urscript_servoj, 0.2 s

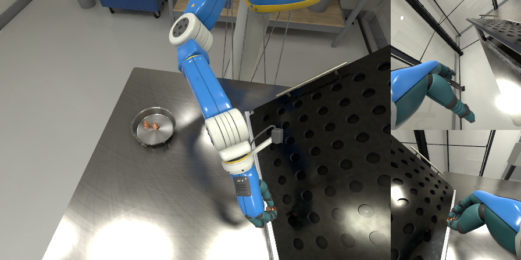R joints 41 47 -19 61 -117 48 -140, 763 -364 125, 25 55 -79, 89 -46 -4, 7, tips 15 35 124, 24 56 125, 6 59 125. L joints 68 71 -36 115 72 -93 55, 559 214 370, 0 0 -100, -100 0 0, 96, tips 15 12 123, 21 -106 124, 4 -106 125. Torso joints 680. Base. Camera 811 -548 640, -50 13 -86, 26 96 -1
servoj([0.7150, 0.8162, -0.3368, 1.0598, -2.0465, 0.8315, -2.4520]) # right
rq_move(237) # right
set_thumb([0.015, 0.035, 0.124]) # right
set_index([0.024, 0.056, 0.125]) # right
set_middle([0.006, 0.059, 0.125]) # right
servoj([1.1941, 1.2366, -0.6305, 2.0136, 1.2492, -1.6231, 0.9513]) # left
rq_move(0) # left
set_thumb([0.015, 0.012, 0.123]) # left
set_index([0.021, -0.106, 0.124]) # left
set_middle([0.004, -0.106, 0.125]) # left
set_torso([0.680])
set_base([0.000, 0.000, 0.0000])

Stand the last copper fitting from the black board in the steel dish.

servoj([0.5626, 0.9395, -0.2962, 1.2951, -2.0970, 0.8853, -2.3683]) # right
rq_move(255) # right
set_thumb([0.016, 0.052, 0.117]) # right
set_index([0.022, 0.047, 0.122]) # right
set_middle([0.006, 0.050, 0.121]) # right
servoj([1.1945, 1.2371, -0.6302, 2.0128, 1.2496, -1.6234, 0.9503]) # left
set_base([0.000, 0.000, 0.0005])
